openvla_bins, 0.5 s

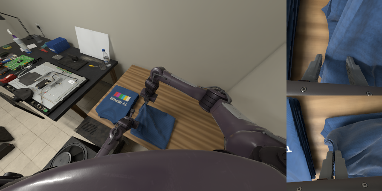R 25 51 732, -13 55 82, 88 44 -15, 3. L -66 208 780, 23 15 96, 89 37 -27, 44. Base. Head -5 54. Camera 802, 0 -58 -81

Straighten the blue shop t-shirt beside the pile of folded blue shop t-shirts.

128 128 128 128 128 128 10 130 130 134 128 128 128 102 128 128 128 128 128
